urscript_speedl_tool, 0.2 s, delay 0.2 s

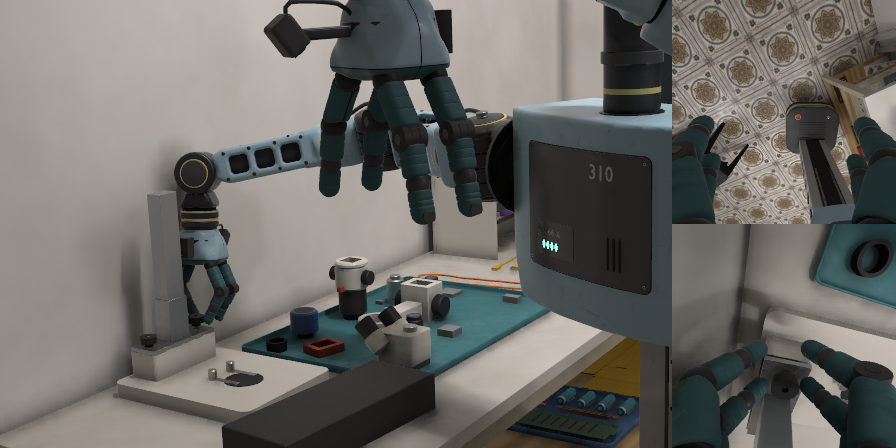R -237 480 1662, -5 99 -13, 94 0 -34, 27, tips 18 -21 131, 19 22 131, -19 22 131, -19 -22 131. L 35 137 771, 0 100 0, -47 0 88, 112, tips 19 66 131, 19 -66 131, -19 -66 131, -19 66 131. Base. Camera 567, -1 20 98, 100 5 0

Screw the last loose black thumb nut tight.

speedl(in_tool([-0.005, 0.024, 0.001, 0.17, 0.00, 1.26]), a=5) # right
rq_move(229) # right
set_thumb([0.000, 0.016, -0.005]) # right
set_index([0.000, -0.020, -0.008]) # right
set_middle([0.000, -0.020, -0.005]) # right
set_ring([0.000, 0.005, -0.007]) # right
speedl(in_tool([0.000, 0.000, 0.000, 0.00, 0.00, 0.00]), a=5) # left
rq_move(0) # left
set_thumb([0.000, 0.000, 0.000]) # left
set_index([0.000, 0.000, 0.000]) # left
set_middle([0.000, 0.000, 0.000]) # left
set_ring([0.000, 0.000, 0.000]) # left
set_base([0.000, 0.000, 0.00])
